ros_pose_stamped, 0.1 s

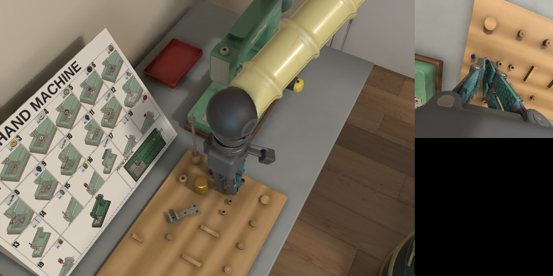R 823 171 42, 0 0 -100, 23 97 0, 8. Base. Camera 727 605 840, 17 -54 -82, -96 -29 -1
pose: {position: {x: 0.8231, y: 0.1713, z: 0.0418}, orientation: {x: -0.115, y: -0.993, z: -0.002, w: 0.001}}
gripper: {position: 0.0078}
base: {forward: 0.0000, left: 0.0000, turn_left: 0.000}

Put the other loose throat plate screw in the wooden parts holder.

pose: {position: {x: 0.8233, y: 0.1711, z: 0.0385}, orientation: {x: -0.115, y: -0.993, z: -0.002, w: 0.001}}
gripper: {position: 0.0001}
